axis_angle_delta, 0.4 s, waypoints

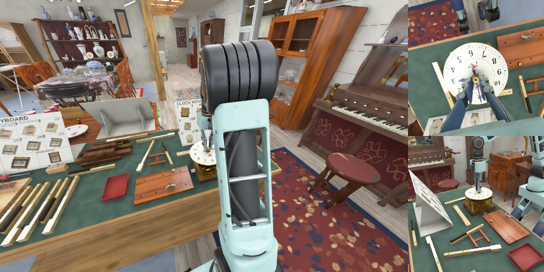R 493 -114 159, 0 0 -100, 0 100 0, 17. Base. Camera 2 103 603, 76 -30 -58, -37 -93 0

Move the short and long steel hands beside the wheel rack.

position: -0.1 0.1 0.6; gripper: 0.7
base: 0.0 0.0 0.0
